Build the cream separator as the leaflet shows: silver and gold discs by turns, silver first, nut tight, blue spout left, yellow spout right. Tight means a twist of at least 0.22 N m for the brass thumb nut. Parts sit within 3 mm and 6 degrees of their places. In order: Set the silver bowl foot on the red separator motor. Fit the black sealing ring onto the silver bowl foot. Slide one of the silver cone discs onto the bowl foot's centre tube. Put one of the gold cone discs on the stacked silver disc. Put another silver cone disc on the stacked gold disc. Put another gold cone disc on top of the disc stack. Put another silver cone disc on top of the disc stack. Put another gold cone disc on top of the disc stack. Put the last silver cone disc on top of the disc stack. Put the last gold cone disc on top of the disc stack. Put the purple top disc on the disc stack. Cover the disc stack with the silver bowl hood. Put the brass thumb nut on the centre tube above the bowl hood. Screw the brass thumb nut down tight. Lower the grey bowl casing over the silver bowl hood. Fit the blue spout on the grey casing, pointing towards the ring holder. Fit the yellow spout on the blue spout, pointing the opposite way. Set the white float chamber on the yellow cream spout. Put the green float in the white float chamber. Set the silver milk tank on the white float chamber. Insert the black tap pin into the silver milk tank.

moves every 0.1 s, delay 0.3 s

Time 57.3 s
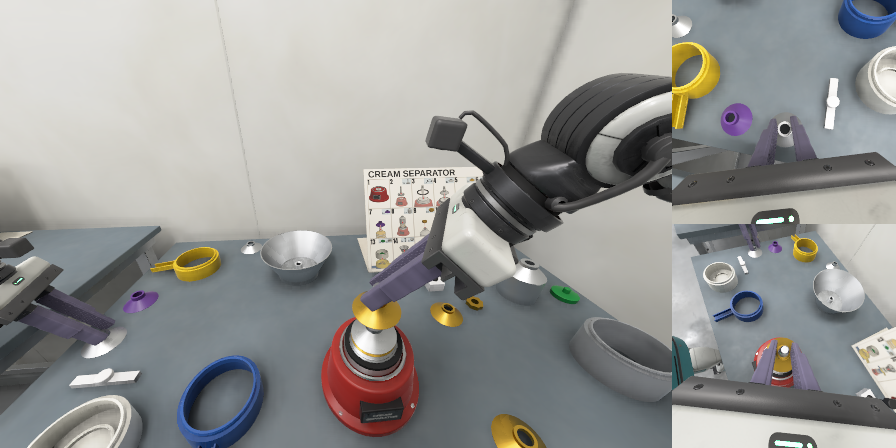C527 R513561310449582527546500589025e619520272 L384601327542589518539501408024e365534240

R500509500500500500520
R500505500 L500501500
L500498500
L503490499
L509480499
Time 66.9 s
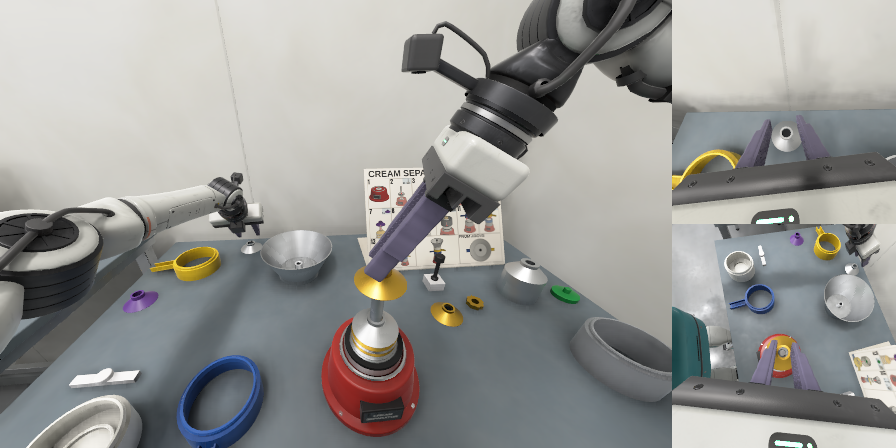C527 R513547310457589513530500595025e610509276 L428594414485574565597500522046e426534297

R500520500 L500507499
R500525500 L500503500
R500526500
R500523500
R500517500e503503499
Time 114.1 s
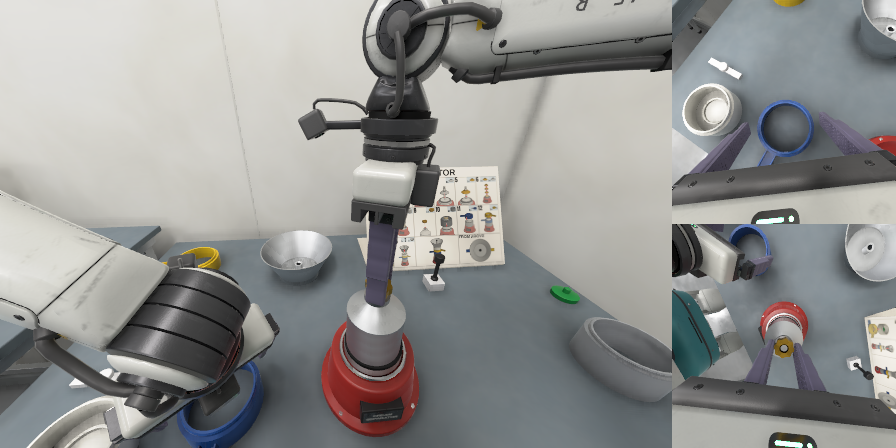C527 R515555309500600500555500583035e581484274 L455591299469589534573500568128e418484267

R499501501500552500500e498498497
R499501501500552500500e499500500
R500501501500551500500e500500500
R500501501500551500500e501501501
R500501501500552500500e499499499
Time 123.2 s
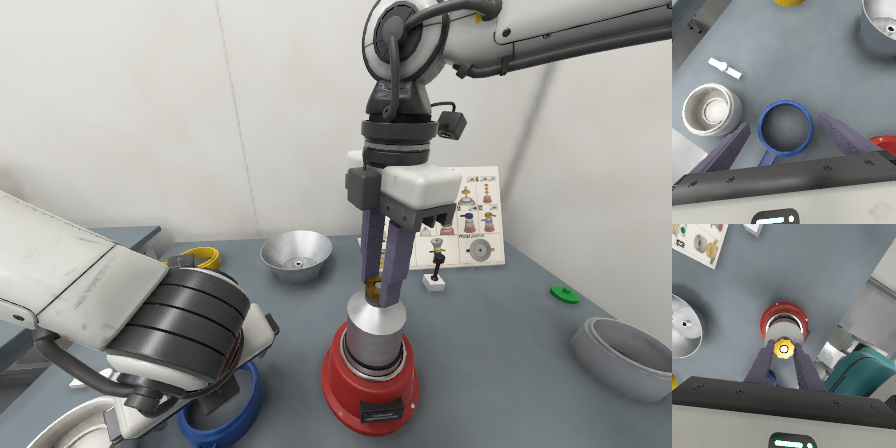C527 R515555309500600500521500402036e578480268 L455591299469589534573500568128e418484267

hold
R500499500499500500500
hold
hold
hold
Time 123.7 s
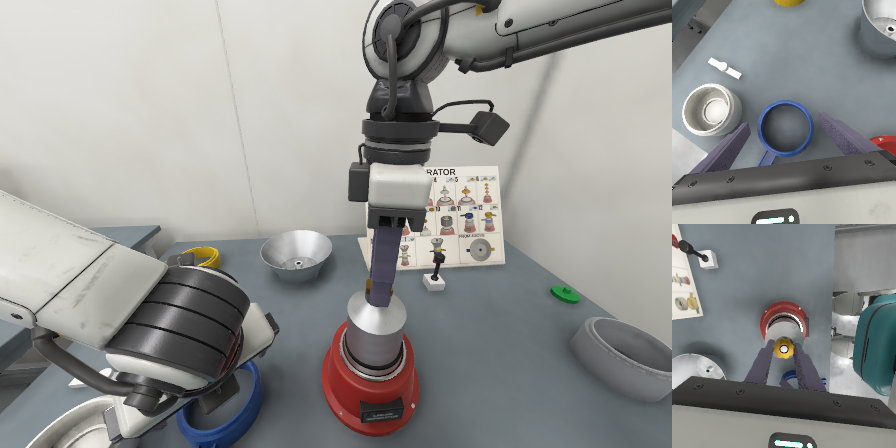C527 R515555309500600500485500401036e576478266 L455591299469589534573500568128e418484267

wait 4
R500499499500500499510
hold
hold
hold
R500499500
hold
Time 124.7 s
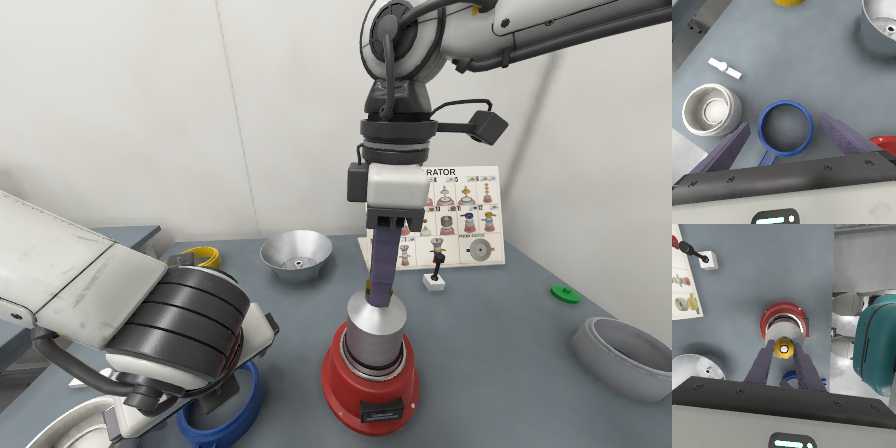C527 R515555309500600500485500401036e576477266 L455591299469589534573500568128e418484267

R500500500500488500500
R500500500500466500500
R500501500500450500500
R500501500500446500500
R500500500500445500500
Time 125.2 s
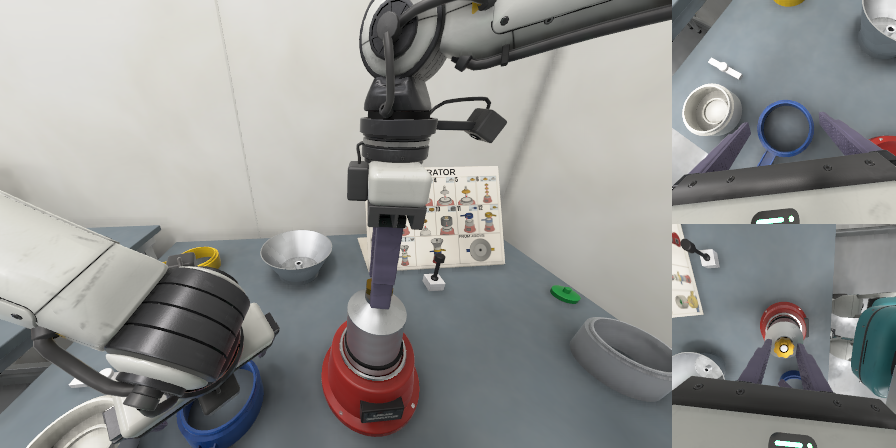C527 R515555309500600500499500400046e577479268 L455591299469589534573500568128e418484267

R500500500500445500500
R500500500500446500500e507513513
R500500500500446500500
R500500500500445500500
R500500500499445500500
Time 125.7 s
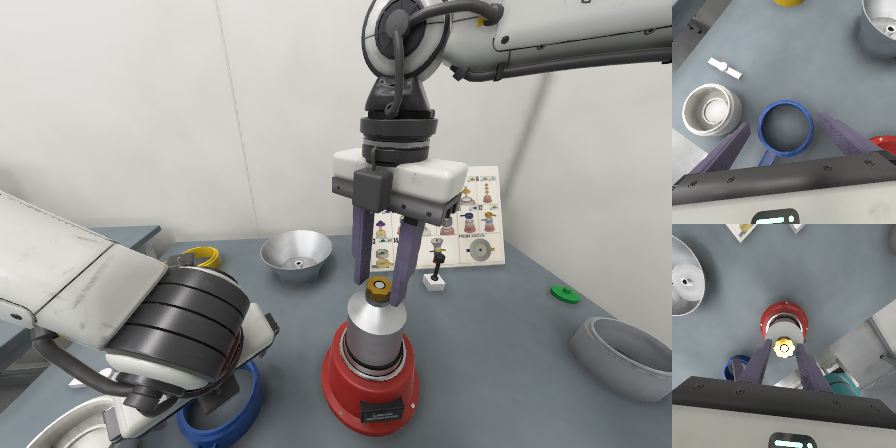C527 R515555309500600500585500448046e583488277 L455591299469589534573500568128e418484267

R500500500499446500500e503513510
R500500500500446500500
R500500500500445500500
R500501500500445500500
R500500500500445500500e502512508
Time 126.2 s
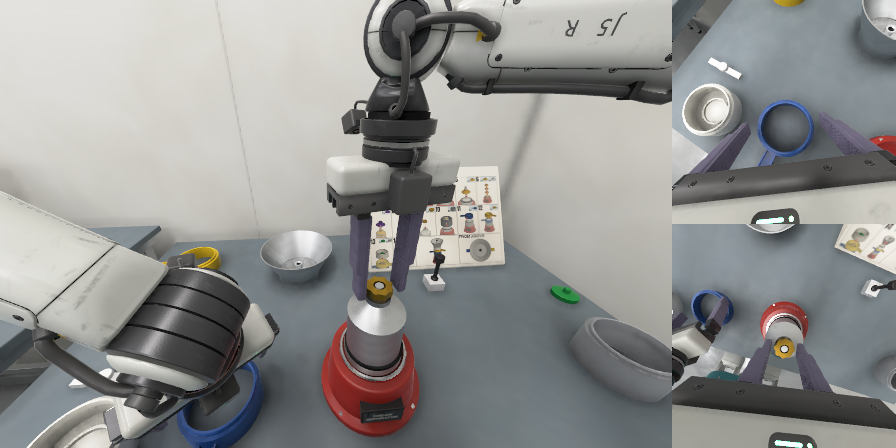C527 R515555309500600500589500546046e585496283 L455591299469589534573500568128e418484267

R500500500500445500500
R500500500500446500500
R501500501500446500500
R500500500500445500500e499511507
R499500500499445500500e499503502
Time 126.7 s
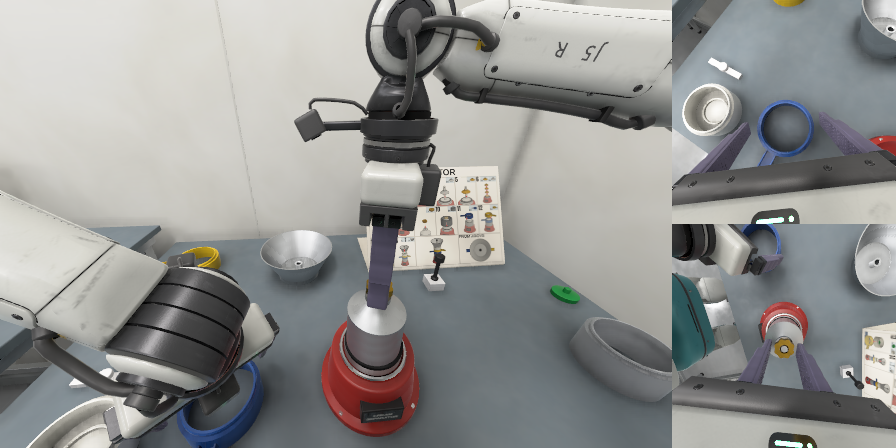C527 R515555309500600500504500600046e585504289 L455591299469589534573500568128e418484267

R500500500500446500500e499501501
R500500500500446500500e500499499
R500500500500445500500e500500500
R500500500500445500500e500498499
R500500500500445500500e500501501
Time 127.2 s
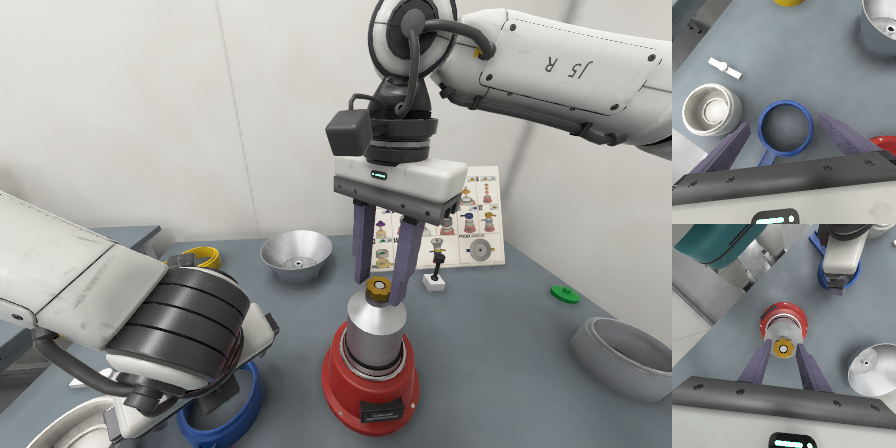C527 R515555309500600500417500555046e585506290 L455591299469589534573500568128e418484267

R500500500500445500500e499502502
R500500500500445500500e499501501
R500500500500446500500
R500500500501456500485
R500502500500475500500e500504502
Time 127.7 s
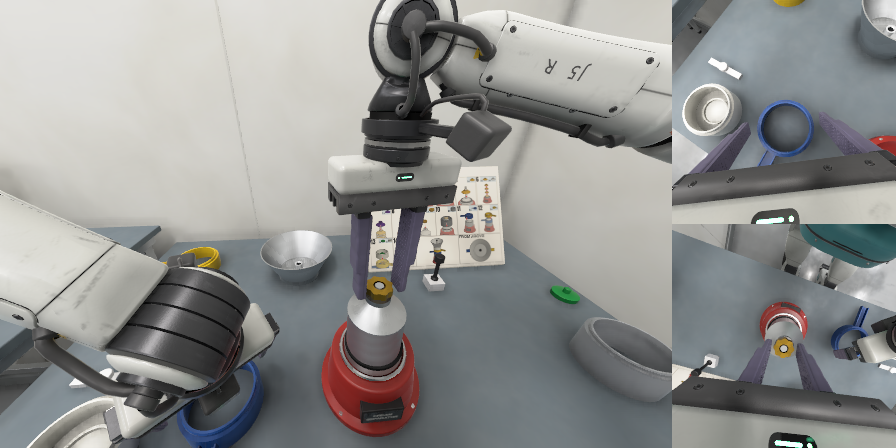C527 R515555309500600499410500456046e585507291 L455591299469589534573500568128e418484267

R500502500500490500500
R500500500
hold
hold
hold
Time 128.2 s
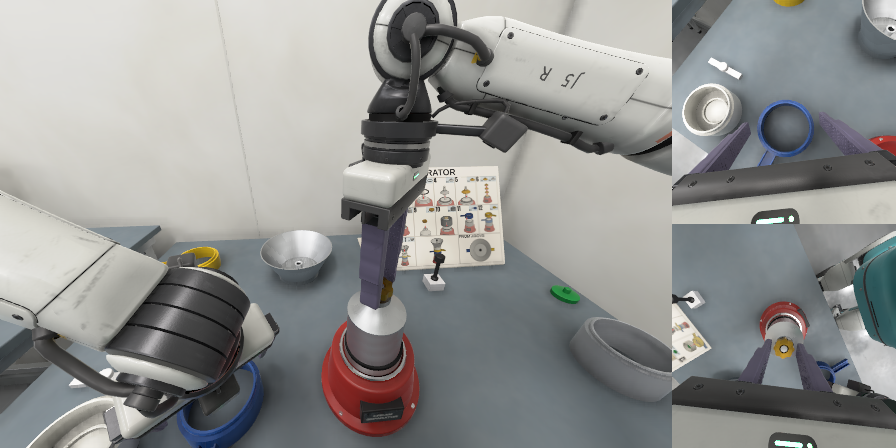C527 R515555309500600500446500416046e585509292 L455591299469589534573500568128e418484267

R500500500500500500493
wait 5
R500501500
hold
hold
R500501500500522500500
R500501500500544500500
R500501500500551500500e501488493
R500501500500551500500
R500501500500552500500
R500501500500552500500e500486491
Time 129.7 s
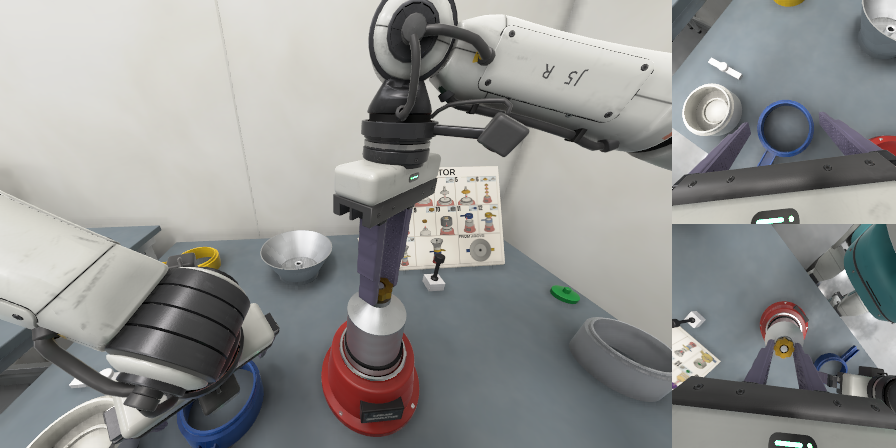C527 R515555309500600500417500445036e585506290 L455591299469589534573500568128e418484267

R500501500500551500500
R500501500500551500500
R499501500499552500500e498487491
R499501500499552500500
R499501500500551500500
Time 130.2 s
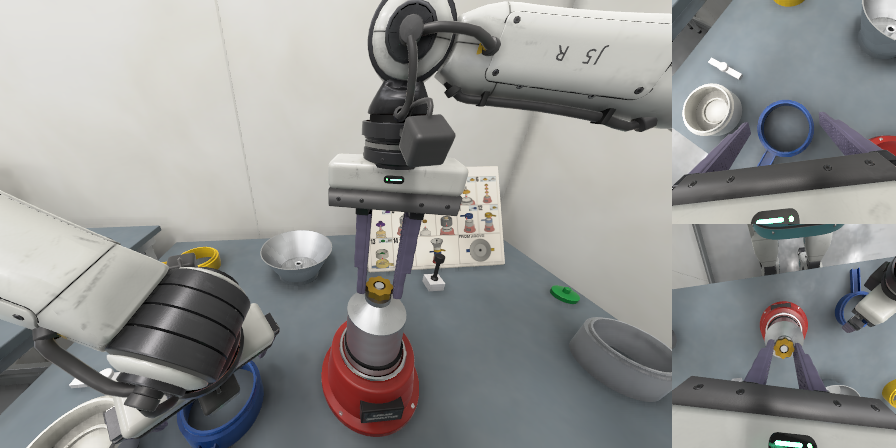C527 R515555309500600500408500538036e586499286 L455591299469589534573500568128e418484267

R500501500500551500500e497486489
R499501500500552500500
R499501500500552500500
R499500500500551500500e494485488
R499500500500551500500
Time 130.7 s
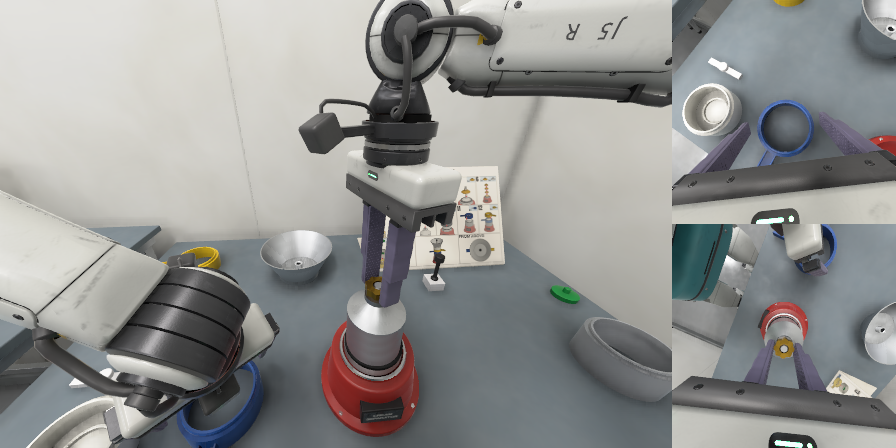C527 R515555309500600500480500598036e584492280 L455591299469589534573500568128e418484267

R499500500500552500500
R499500500500549500500e492486487
R500500500500537500500
R500500500500524500500
R500500500500518500500
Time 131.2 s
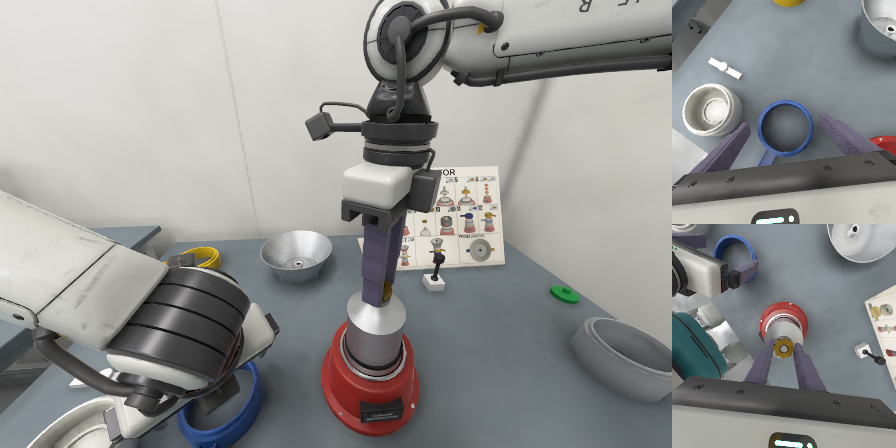C527 R515555309500600500570500571036e581484273 L455591299469589534573500568128e418484267

R499500501499517500500
R499500501499517500500
R500500500500519500500
R500500500500531500500e499497496
R500500500500545500500e501500500
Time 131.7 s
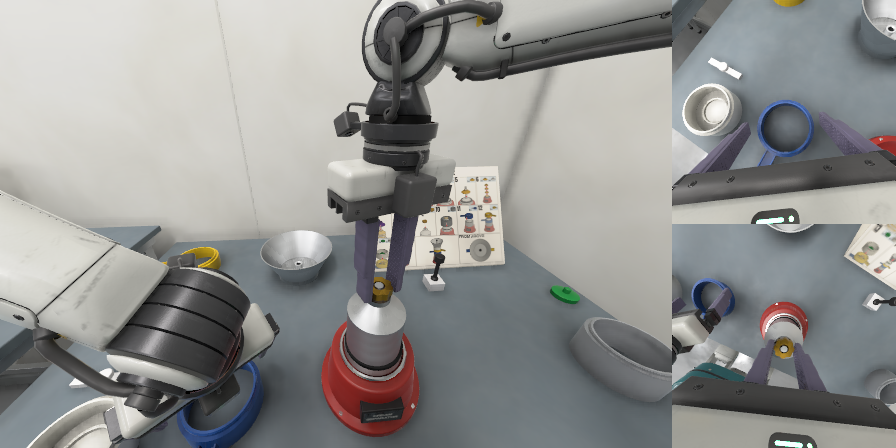C527 R515556309500600499594500535036e579482271 L455591299469589534573500568128e418484267

R500500501500551500500e499499498
R500500501500551500500e498498497
R499500500500551500500e499500500
R500500500500552500500e501500501
R500500500500552500500e500500500
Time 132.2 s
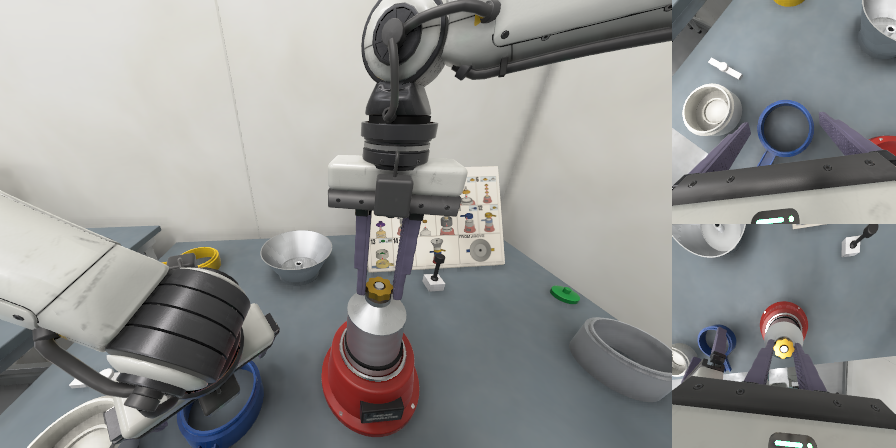C527 R515555309500600500593500463036e578480269 L455591299469589534573500568128e418484267

R500500501500552500500e499499499
R500500500500552500500
R500500500500548500500
R500500500500530500500
R500500500500495500500
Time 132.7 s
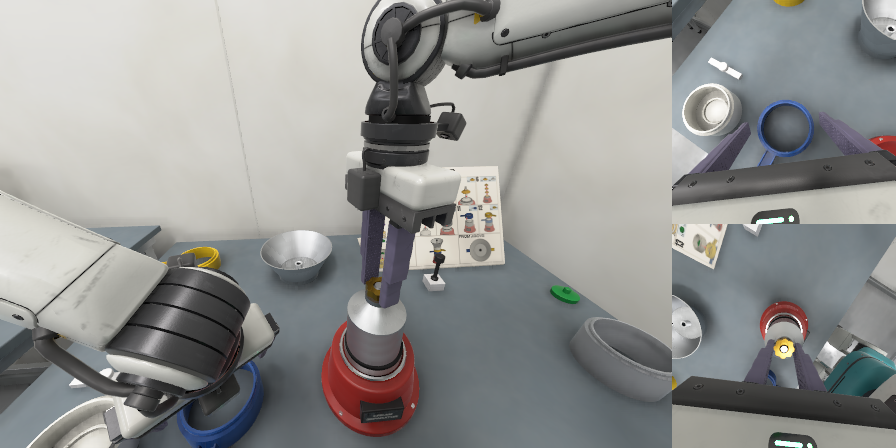C527 R515556309500600500521500402036e577479268 L455591299469589534573500568128e418484267

hold
hold
hold
hold
R500500500500500500511
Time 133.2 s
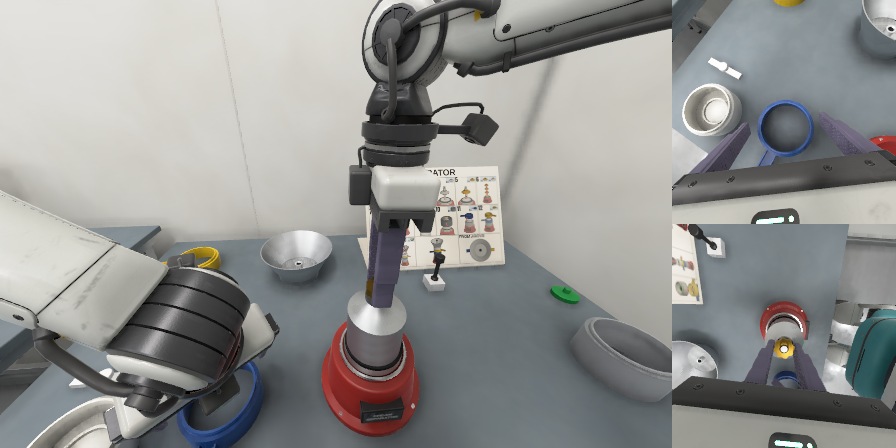C527 R515556309500600500500500400035e577478267 L455591299469589534573500568128e418484267

hold
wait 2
R500500500500497500500
R500500500500480500500
R500500500500461500500
R500500500500451500500
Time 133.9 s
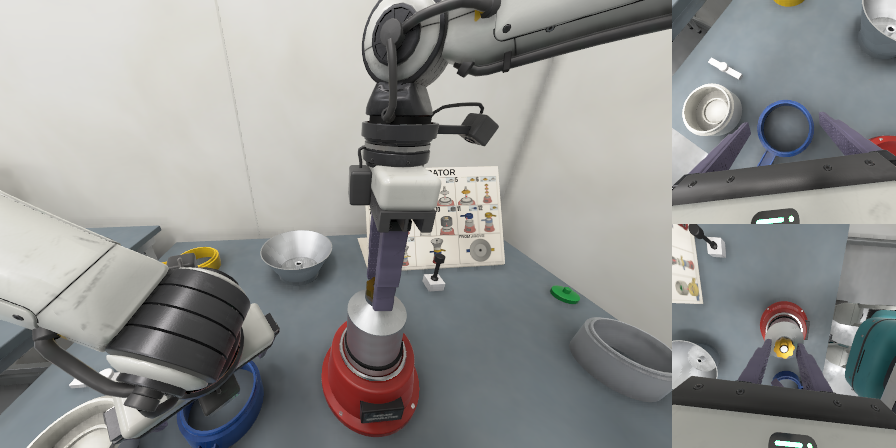C527 R515556309500600500500500400046e577478267 L455591299469589534573500568128e418484267

R500500500500449500500
R500500500500449500500e507513513
R500500500500449500500
R500500500500449500500
R500501500500449500500
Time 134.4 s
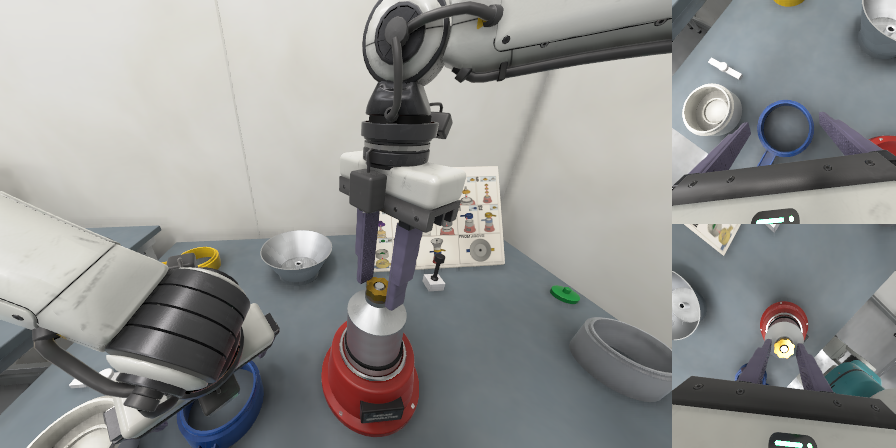C527 R515556309500600500563500423046e581484273 L455591299469589534573500568128e418484267

R500500500500449500500e504513511
R500500500500449500500
R500500500500449500500
R501501500500451500485e502512510
R500501500500466500500
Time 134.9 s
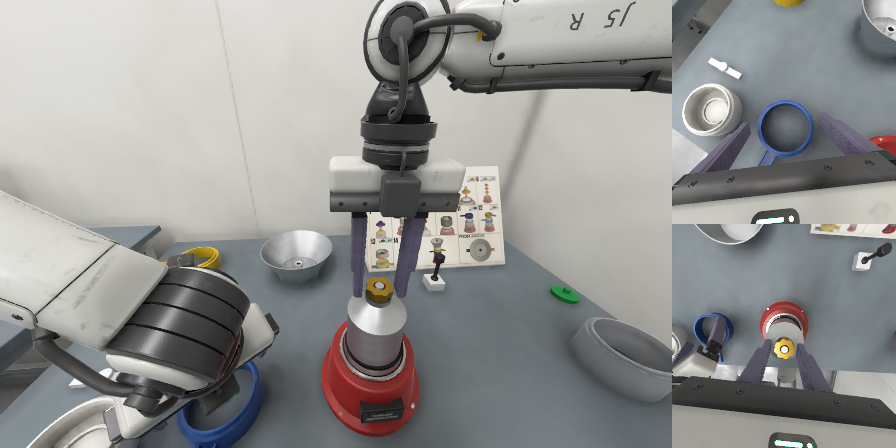C527 R515555309500600500598500518046e584493281 L455591299469589534573500568128e418484267

R500501500500483500500
R500501500500494500500
hold
hold
R500500500500500500492
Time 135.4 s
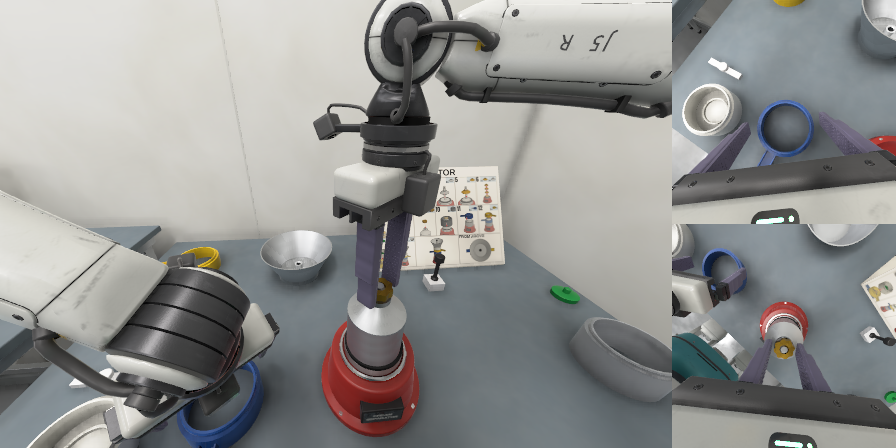C527 R515556309500600500569500572036e585497284 L455591299469589534573500568128e418484267

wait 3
R500500500500508500500
R500500500500516500500
R500500500500518500500
R500500500500519500500
R500500500500520500500
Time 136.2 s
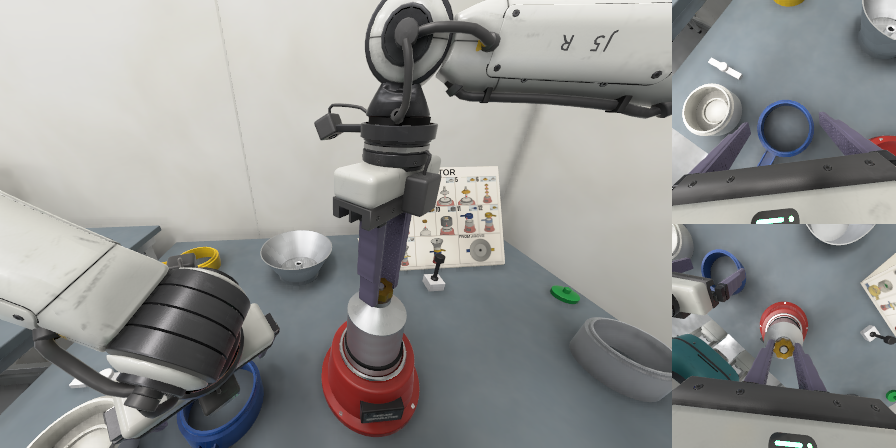C527 R515556309500600500576500565036e585496284 L455591299469589534573500568128e418484267

R500500500500518500500
R500500500500513500504
R500500500500499500500
R500500500500495500500
hold
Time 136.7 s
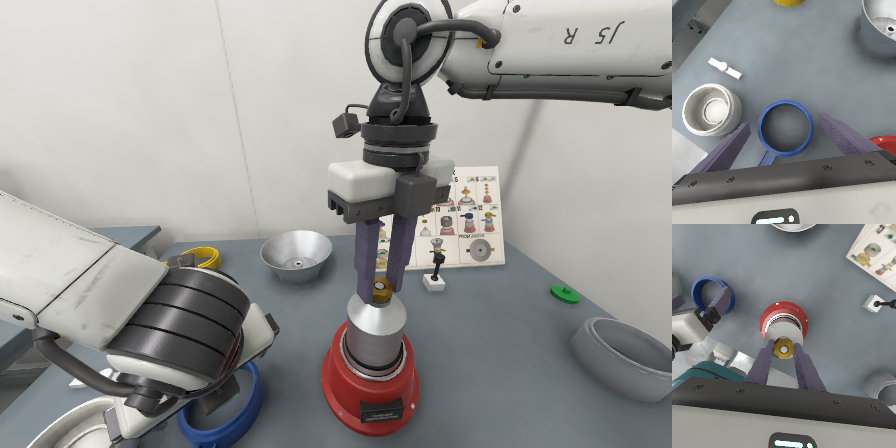C527 R515556309500600500592500539035e585495282 L455591299469589534573500568128e418484267

hold
hold
R500500500500500500515
hold
hold
R502494495
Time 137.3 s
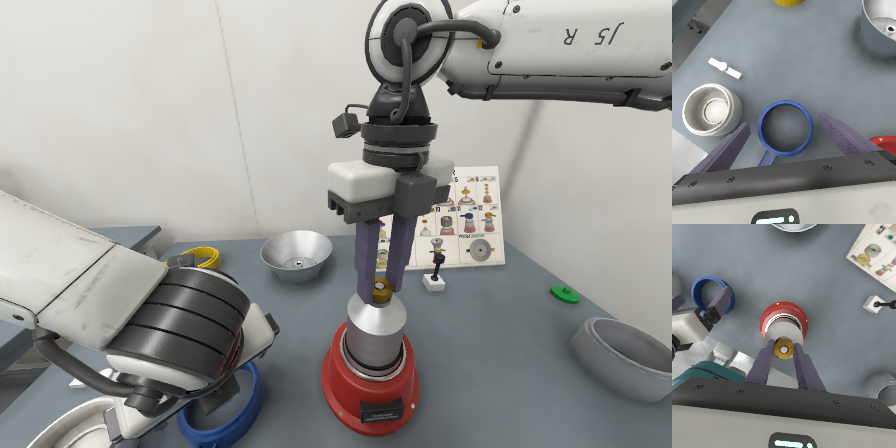C527 R515556309500600500590500543046e585495283 L455591299469589534573500568128e418484267

R506487488
R515483481
R525483476501499501500
R536491483503498501500
R545503494504497502540
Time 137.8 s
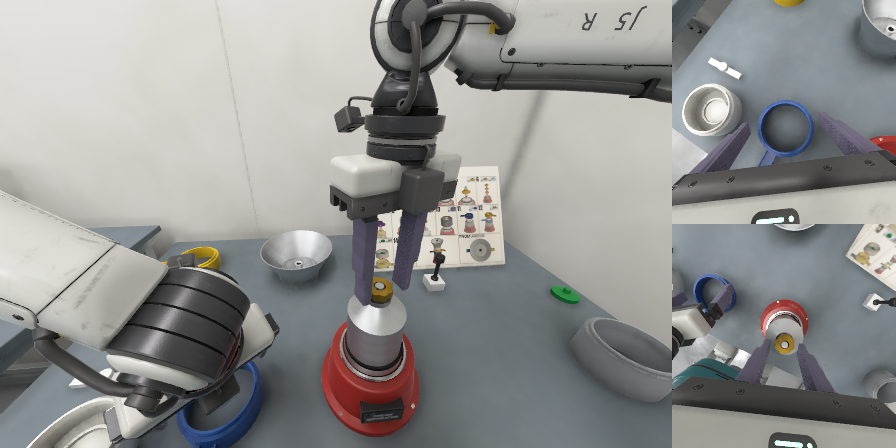C527 R517552306500600500590500543050e589493280 L455591299469589534573500568128e418484267

R550511502505496503540e549522477
R551514506505496503540e547527475
R549515507505496502540e542531475
R549516508505496502540e538534473
R549515508505496502540
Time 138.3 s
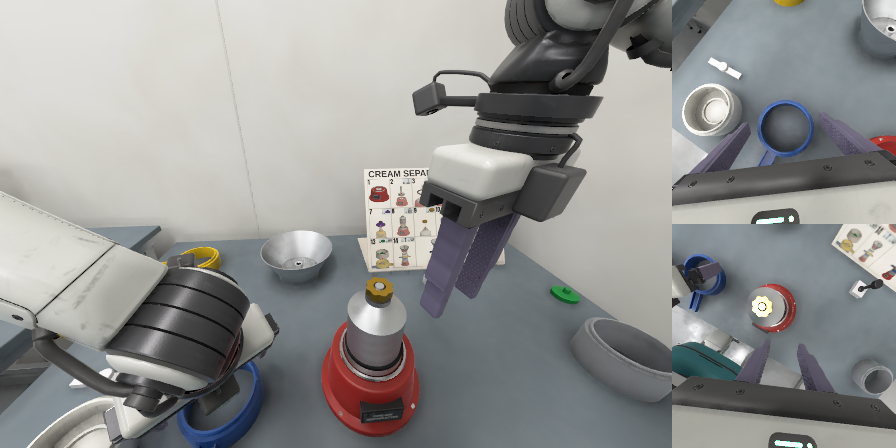C527 R539552301495600508588500548054e613503267 L455591299469589534573500568128e418484267

R549515507505496502523
R549515507505496503500
R549515508505496503500
R549515508505497503500
R549514508505497503500
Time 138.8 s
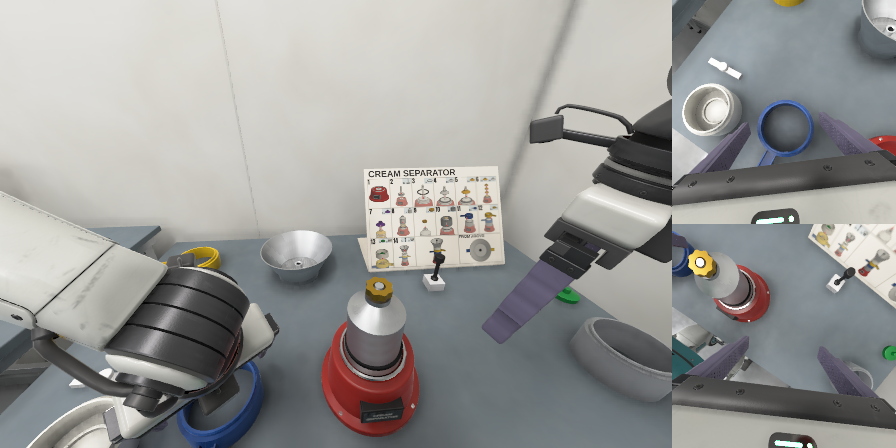C527 R566560305489598517584500555128e632524250 L455591299469589534573500568128e418484267

R549514507505496502500
R549515507505496502500
R549515508505496503500
R549514508505496504500
R548515507505497503500e499518483
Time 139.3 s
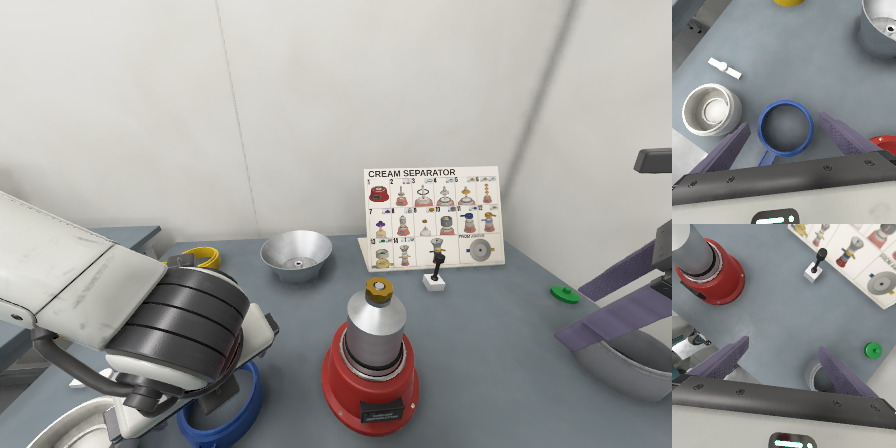C527 R593569309481595525579500561128e638542232 L455591299469589534573500568128e418484267

R547517507505497503500e499515488
R541518507504497503500e499509492
R534520505503498502500e499507494
R522518504503499501500
R512516502
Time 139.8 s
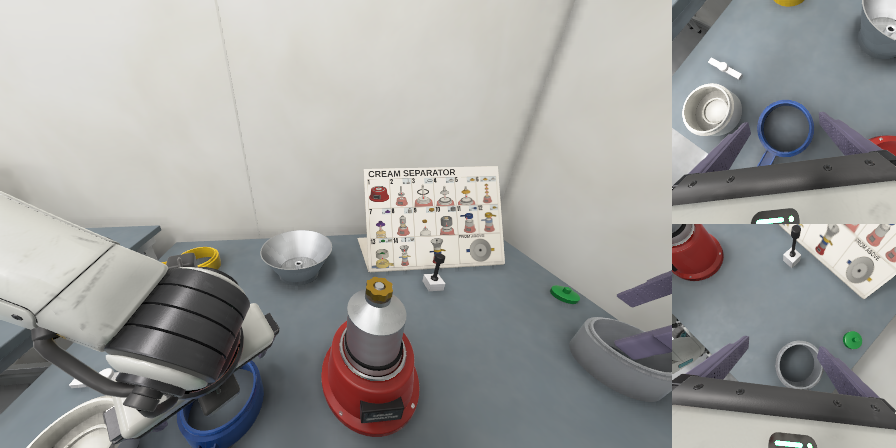C527 R620577313471590531575501566128e638550224 L455591299469589534573500568128e418484267

R504510501
R501504500500500499500
hold
hold
R500509501
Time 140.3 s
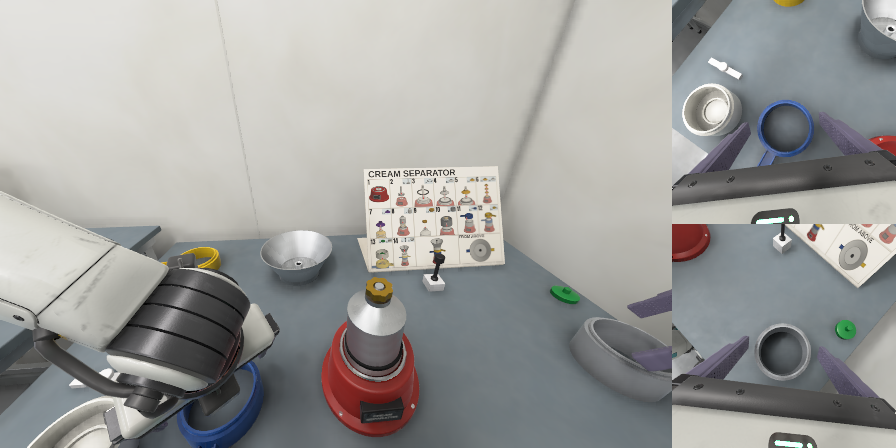C527 R628585314469589533574500568128e637552222 L455591299469589534573500568128e418484267

R500518501
R500522500
R500522500
R500518500
R500513500
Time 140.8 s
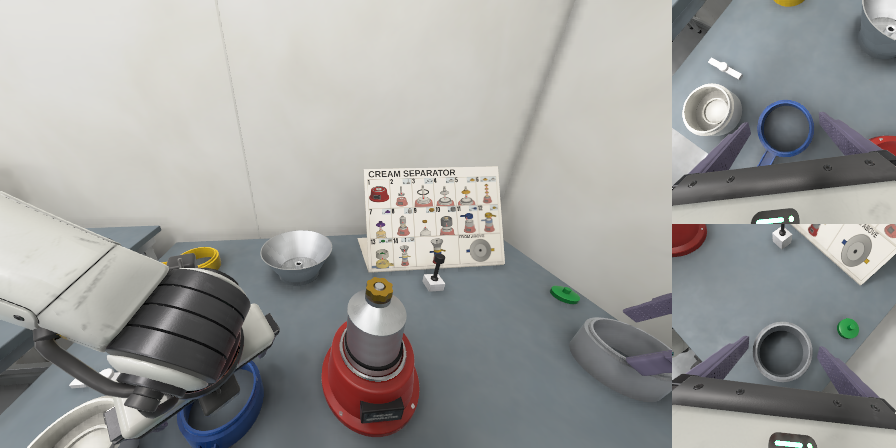C527 R628591314469589533574500568128e637553220 L455591299469589534573500568128e418484267

R500506500
R500502500
hold
R500500500500499500482
hold
